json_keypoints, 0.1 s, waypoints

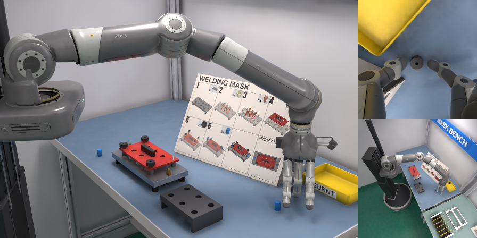R 779 -1 28, 0 0 -100, -26 -97 0, 38, tips 0 -32 176, 30 125 157, 0 30 178, -30 122 159. Base. Camera 397 -1122 685, 4 93 -36, 100 -5 -3
{"arm": {"points": [779.4, -1.5, 148.4, 786.5, 26.8, 28.5, 771.7, -29.3, 28.4], "thumb": [0.0, -31.8, 176.1], "index": [30.3, 124.7, 156.9], "middle": [0.0, 29.6, 178.0], "ring": [-30.3, 122.1, 159.4]}, "base": [0.0, 0.0, 0.000]}

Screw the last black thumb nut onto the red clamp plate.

{"arm": {"points": [779.1, -1.5, 145.6, 786.5, 26.7, 25.7, 771.6, -29.4, 25.6], "thumb": [0.0, -32.1, 176.2], "index": [30.3, 124.7, 156.5], "middle": [0.0, 29.3, 178.0], "ring": [-30.3, 126.0, 155.5]}}
